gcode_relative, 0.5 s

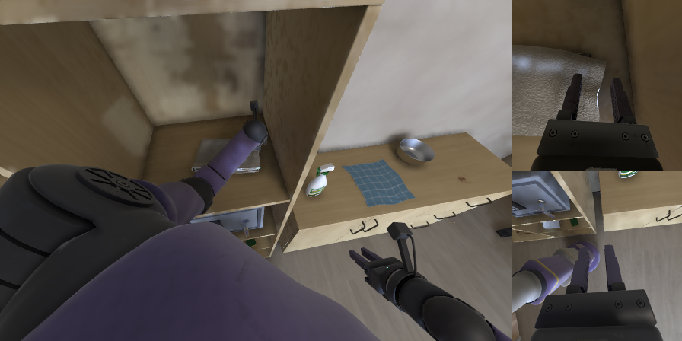R 273 -124 1300, 44 43 -79, 71 -71 0, 20. L 447 294 1295, 53 31 -79, 50 -86 0, 36. Head 35 55. Camera 75 41 1748, 47 33 -82, 57 -82 0

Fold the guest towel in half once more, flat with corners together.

T2 G91 G1 X9.8 Y-7.4 Z-14.3 A7.1 B-3.6 C-12.4 S29.0
